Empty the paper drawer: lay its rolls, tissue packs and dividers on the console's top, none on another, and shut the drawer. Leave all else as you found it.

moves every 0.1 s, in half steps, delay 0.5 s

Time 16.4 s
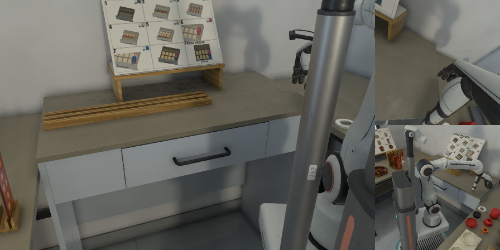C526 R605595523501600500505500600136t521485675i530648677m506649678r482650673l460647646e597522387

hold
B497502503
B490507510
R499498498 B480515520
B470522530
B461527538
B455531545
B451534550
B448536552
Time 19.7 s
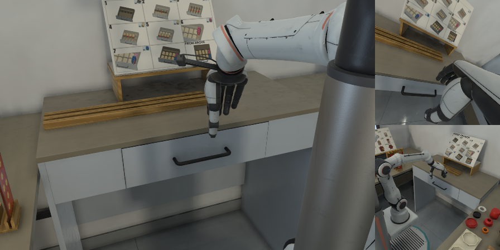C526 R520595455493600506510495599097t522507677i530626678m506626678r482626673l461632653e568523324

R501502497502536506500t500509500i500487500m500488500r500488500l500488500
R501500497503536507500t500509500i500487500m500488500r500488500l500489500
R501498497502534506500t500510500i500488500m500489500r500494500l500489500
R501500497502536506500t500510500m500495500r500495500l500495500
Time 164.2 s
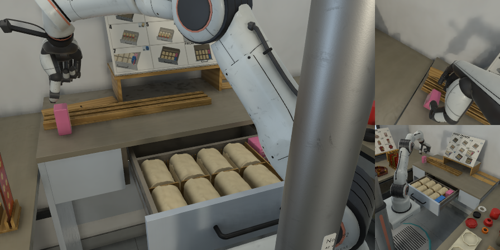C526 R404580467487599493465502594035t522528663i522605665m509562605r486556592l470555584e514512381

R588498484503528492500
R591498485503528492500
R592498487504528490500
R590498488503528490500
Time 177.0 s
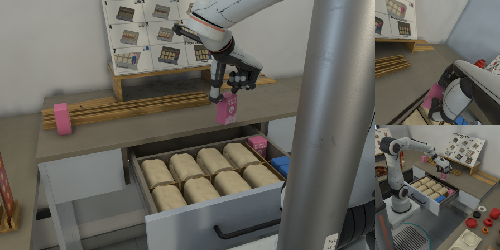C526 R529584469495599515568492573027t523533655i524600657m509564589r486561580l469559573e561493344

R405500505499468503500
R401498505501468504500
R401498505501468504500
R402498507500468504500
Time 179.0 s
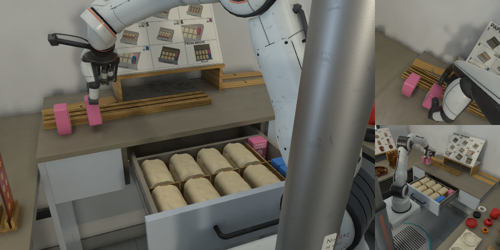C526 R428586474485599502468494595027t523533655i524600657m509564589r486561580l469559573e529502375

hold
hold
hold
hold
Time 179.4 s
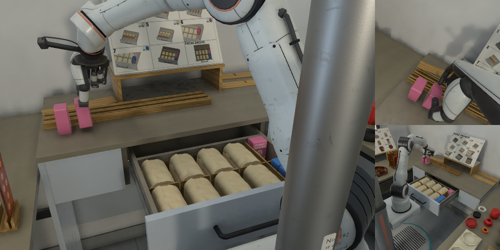C526 R421588474485599501466494594027t523533655i524600657m509564589r486561580l469559573e525505378

hold
R504496500
R506496500
hold
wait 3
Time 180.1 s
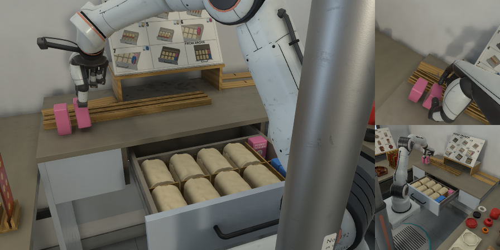C526 R421588474484599501465493593027t523533655i524600657m509564589r486561580l469559573e524505378

R501502497
R503504497
R504506499
R502504499
R502506499
R502504499
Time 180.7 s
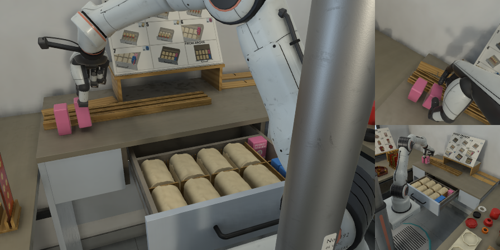C526 R421588474484599501465493594027t523533655i524600657m509564589r486561580l469559573e525505378

R502504499
R502506499
R504506499
R504506499
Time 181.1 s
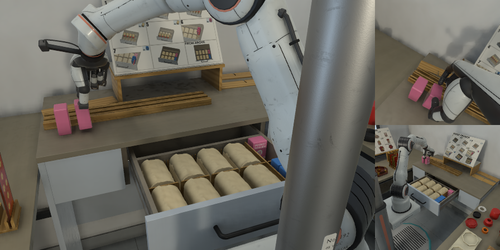C526 R421589474484599501465493594027t523533655i524600657m509564589r486561580l469559573e525505378

R502496499
hold
hold
hold
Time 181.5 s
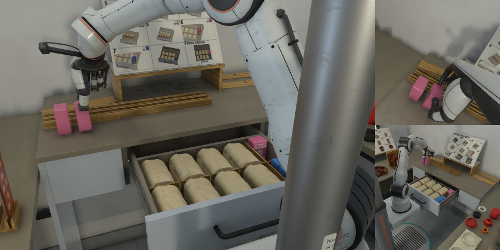C526 R421591474484599501465493594027t523533655i524600656m509564589r486561580l469559573e524505378

hold
hold
Rt500503500i501497499
R504494499t501500500i500499500
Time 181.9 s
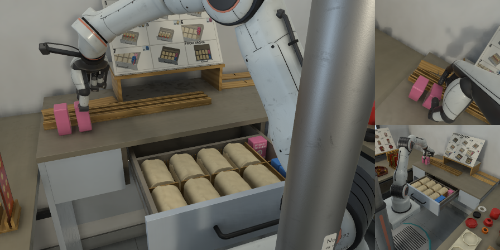C526 R421591474484599501465493594027t523533655i524599656m509564589r486561580l469559573e524505378

R501488497t500499500i500501500
R501484497t499498500i499502501
R502480499t499497501i499503503
R502476499t497495507i498505509m500499505r500499502l501498503
R502464499t497496508m500498510r500495505l500498504
R502456499i499503505m500498510r500497508l501497508
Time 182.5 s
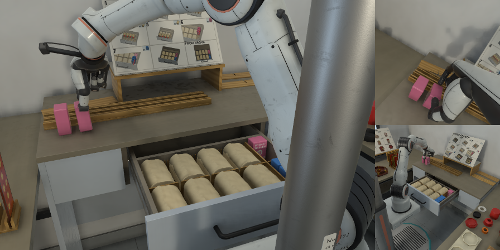C526 R421591474484599501465493594028t524532655i524600656m509564589r486561580l469559573e524505378

R502466499t500500503m500500508l501499505
Rm500500506r500500504l501500504
Rr500500503l501500502
Rt500499500r500500503l500500502
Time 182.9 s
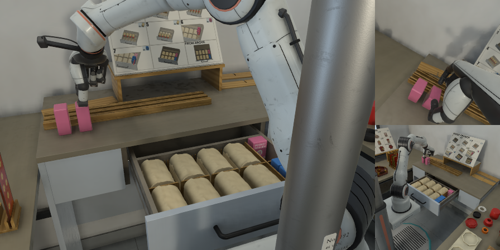C526 R421586474484599501465493594035t522528660i522605663m509563592r486560582l469558574e525505378

R504496499t501502495i501497495m500500501r500500504l501499503
R514496497500504500500t501502499i501497500
R526496494499508498500t501501497i501499497
R548496490500516496500t500501500i500499499
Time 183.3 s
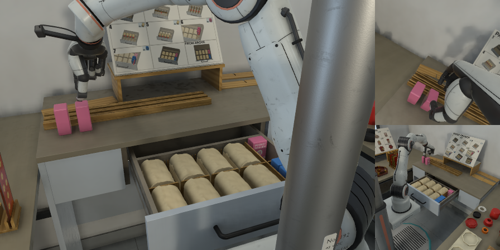C526 R421581474484599501465493594036t521527665i521607666m509561604r486557589l469557581e525504377

R568498486500524494500t500504499i500496498m500500497r500500497l500500498
R584498480500530494500t500500499i500500499m500500501r500500501l500500501
R596500477501532491500r500500501l500500501
R603500477500534489500
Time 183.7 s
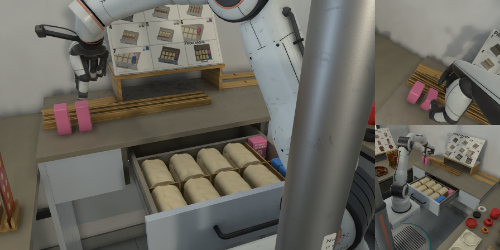C526 R422581473484599501467493594033t522529662i522604664m509561605r486557593l470555584e526504377

R601500477497534488500
R597502479497534488500
R601504484498536490500
R600508491500534494500
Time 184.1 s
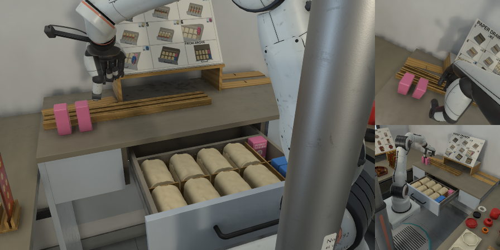C526 R438581470488599504485494599030t522531661i522602662m509561605r486557593l470555584e532500371

R596510498500532496500
R594514504500532496500
R594518508501532497500
R592518509502532499500
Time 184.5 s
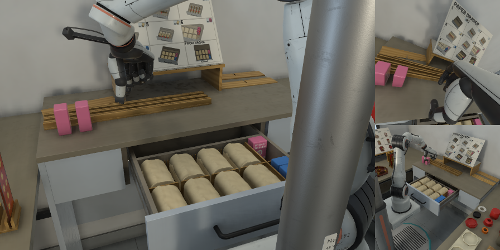C526 R460582466495600506511495599032t522529660i522604662m509561606r486557594l470555585e541496364

R595516507504532499500
R595516507504532499500
R596516509502532499500
R596516509502532499500
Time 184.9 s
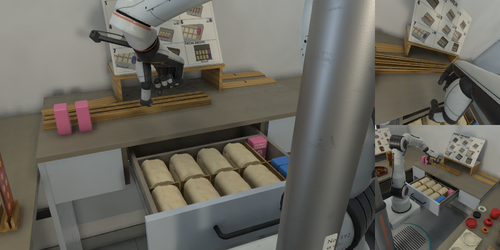C526 R481584466497600507535494594032t522529660i522604662m509561606r486557594l470555585e547494360

R599516510504532500500
R596518509504532500500
R594518508502532499500
R594518508502532499500
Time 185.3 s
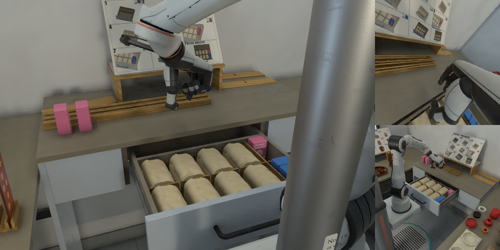C526 R499588468498599510554493584032t522529660i522604662m509561606r486557594l470555585e551493357

R594518508504532499500
R592522509504530499500
R585530509502526499500
R577542510503522501500
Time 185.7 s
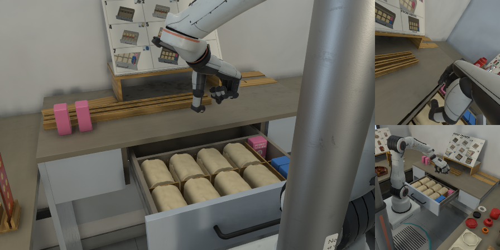C526 R522592470499599512574493567032t522529660i522604662m509561606r486557594l470555585e554493356

R570554509504520500500
R558558509504514499500
R544558508502510499500
R530550505502506499500
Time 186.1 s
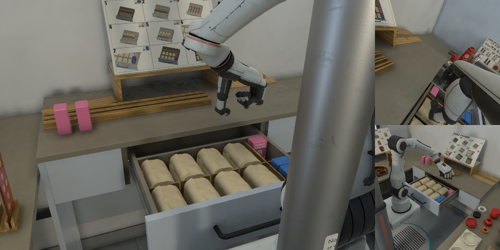C526 R542597472501599514587492548032t522529660i522604662m509561606r486557594l470555585e554493357

R519544505502504499500
R510534503
R504524500
R502516499
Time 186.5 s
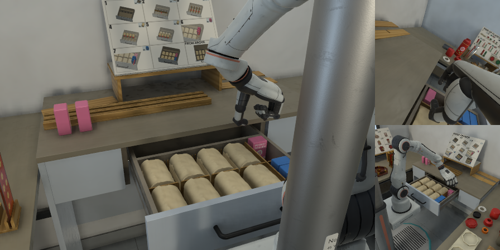C526 R556608475501599516593493537032t522529660i522604662m509561606r486557594l470555585e554494363

R500510500
hold
hold
hold
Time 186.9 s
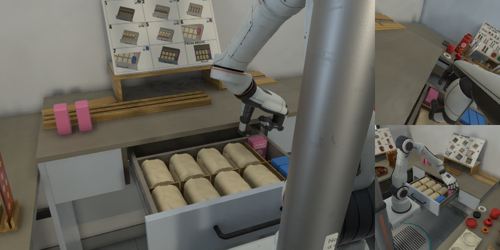C526 R559617476501599516594493535032t522529660i522604662m509561606r486557594l470555585e552495369

hold
hold
R499500498
hold
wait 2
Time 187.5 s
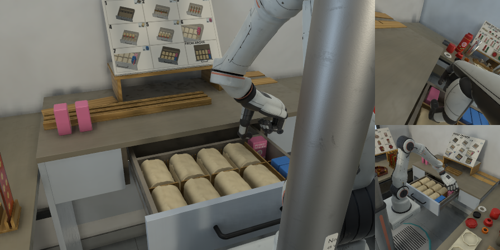C526 R559619476502599516593493535032t522529660i522604662m509561606r486557594l470555585e552496371

R500502500
R497506499
R496508500
R497508499501500502500
R499508498
R499506498
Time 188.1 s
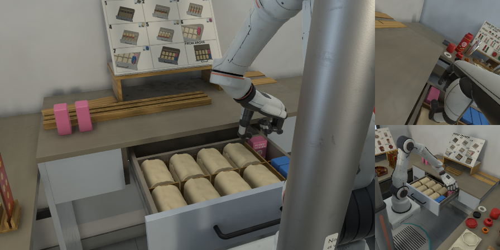C526 R559619476502599516593493535032t522529660i522604662m509561606r486557594l470555585e552496371

R500506500
R502506499
R501506497
R499504498
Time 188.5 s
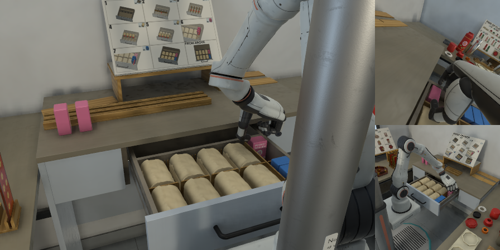C526 R558621476501599517594493535032t522529660i522604662m509561606r486557594l470555585e551496372

R499506498
R502506499
R502506499
R501506497
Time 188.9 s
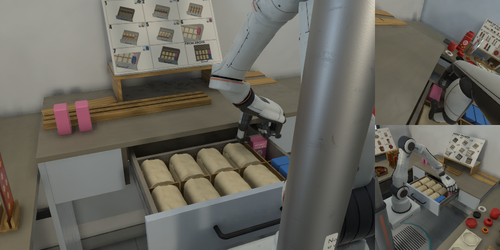C526 R558623476501599517594493535032t522529660i522604662m509561606r486557594l470555585e551496373

R500498500
hold
R502500499i499501501
R501500497
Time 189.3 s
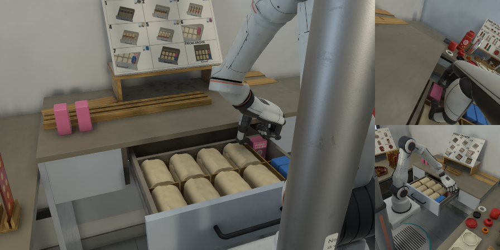C526 R558624476501599517594493535032t522529660i522603661m509561606r486557594l470555585e551497374

hold
Ri500501500
Rt501502496i501499496
R501502497500502500500t500503499i500498499m500500499l500500499
R504502499t500505499i500495500m500500496r500501497l500501497
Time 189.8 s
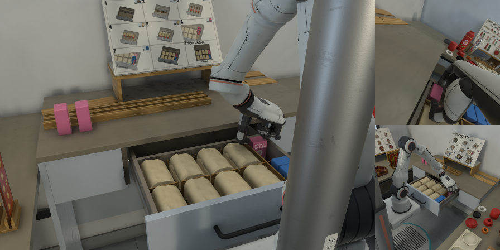C526 R558624476501599517593493535032t522529660i522603661m509561606r486557594l470555585e551497374

R502504499t501506499i501494499m500499495r500500496l501500496
R502506499t501503498i501497498m500500495r500500496l501501496
Ri500499499m500500495r500500496l501501496
Rm500500496r500500496l500501497
Rt500502500m500501496r500501496l500501497
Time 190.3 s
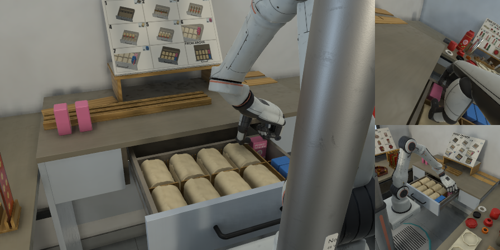C526 R558625476501599517594493534029t522531658i523602660m509561605r486557594l470555584e551497374

Rt500503499i500498500m500501497
Ri500498499m500501497r500501498l500501498
Rr499502498
Ri500499500m500501498r499502498
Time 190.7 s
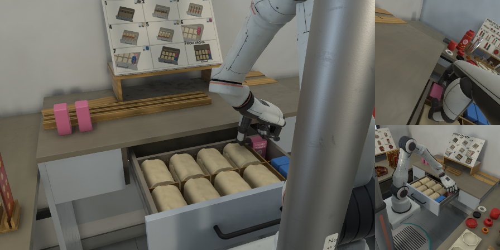C526 R558625476501599517594493534027t523532657i523600658m509561598r486557588l470557579e550497374

R500502500t500502499
Rt500501499m500500501
Ri500500501m500499502r500499501l500499501
Ri500499500m500499503r500499502l501499502
Rt500503500i500498500
Rt500504499i500498499
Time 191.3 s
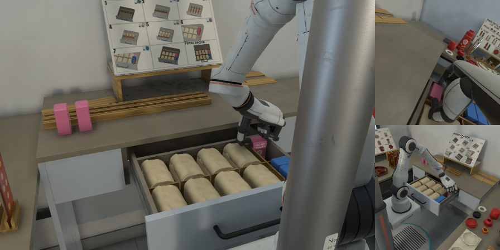C526 R558625476502599517594493534028t523532657i523600658m509563593r485560583l469558575e550497375

hold
Rm500500499
R502502499
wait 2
R500498500
hold
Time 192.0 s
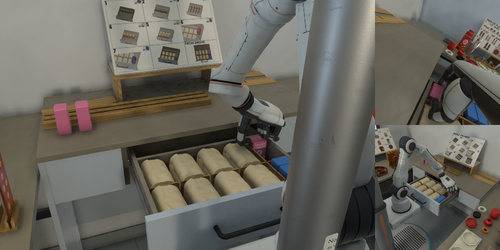C526 R558625476501599517594493534027t522533656i523600657m509562595r486559585l470557577e550497375

R502498499
R502496499498498501500
R502494499
R500492500
R500486500t501502499r500500499
R500478500t501502499i501497499l500500499
R502476499t501503499i501496499m500501498r500501497l500501498
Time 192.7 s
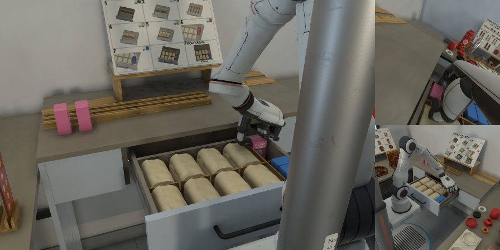C526 R558625476501599517594493534027t522533656i523601658m509562595r486559585l470557577e550497375

R502478499t500503499m500501497r500501497l500501497
R502480499t500505498i501494497m500501496r500501497
R500480500m500501497r500501497l500501498
R500488500m500501498l500501498
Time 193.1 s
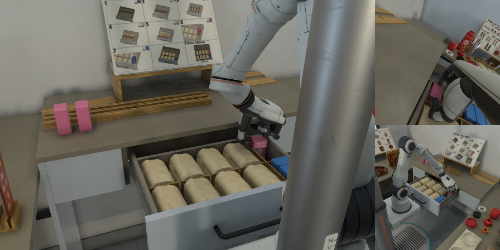C526 R558624476501599516594493535026t523534656i523601658m509562595r486559585l470557577e551497374

Rt501508498i501493498r500501498
R502498499m500500499
hold
hold
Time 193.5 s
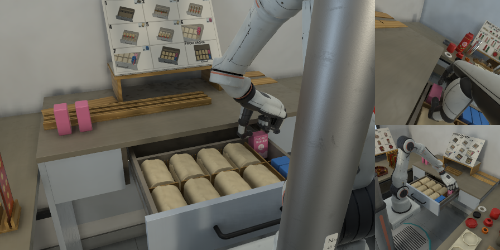C526 R559619476501599516593493535026t523534655i524600657m509563592r486560582l469558574e552496371

R499496498
R499490498
R502482499
R502474499
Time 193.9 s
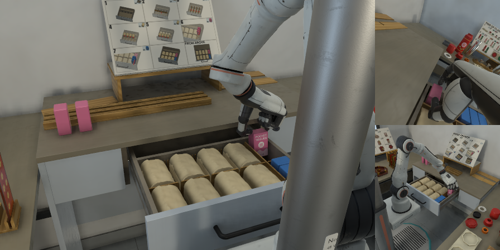C526 R559617476501599516594493535027t524534655i524600657m509564590r486561580l469559572e552496370

R502466499
R500462500
R499458498500498500500
R497454497500496500500
R495450498500494500500
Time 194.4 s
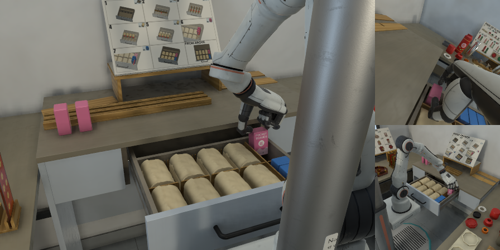C526 R559615476501599516593493535026t524534655i524600657m509564589r486561580l469559572e552495369

R490446497500492500500
R488442498500488500500
R486438497500486500500
R478442498498484501500
